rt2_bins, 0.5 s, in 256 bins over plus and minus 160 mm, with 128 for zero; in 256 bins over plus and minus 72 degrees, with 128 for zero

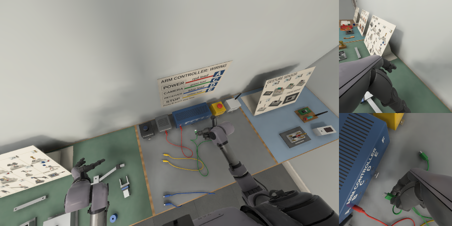R 354 -275 867, 22 77 -59, -1 -61 -79, 2, tips 13 39 124, 21 56 126, 5 56 125, -12 44 56, -28 40 51. L 368 369 993, 54 -29 -79, -28 -95 15, 96, tips 15 12 123, 26 -105 124, 5 -106 125, -16 -106 122, -40 -102 103. Base. Head -18 65. Camera 218 -19 1656, 40 -13 -91, -31 -95 0

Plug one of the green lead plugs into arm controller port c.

0 130 129 128 130 128 129 255 126 120 136 128 133 131 128 133 132 128 128 128 128 128 128 128 128 128 128 128 128 0 128 128 128 128 128 128 128 128 128 128 128 128 128 128 128 128 128 128 128 128
